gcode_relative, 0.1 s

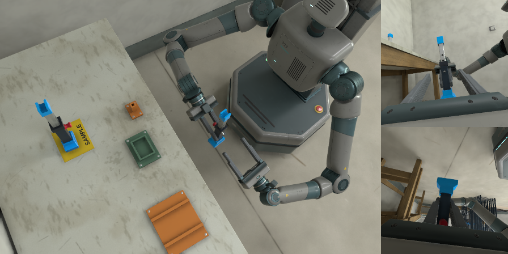R 558 37 552, 0 85 -53, -100 0 1, 30. L 556 126 586, 1 -94 35, -100 -1 1, 90. Base. Camera 1059 330 1914, -29 -27 -92, -77 64 6

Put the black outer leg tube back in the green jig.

T1 G91 G1 X0.0 Y0.0 Z8.5 A0.0 B0.0 C0.0 S0.0
T2 G91 G1 X0.0 Y0.1 Z8.5
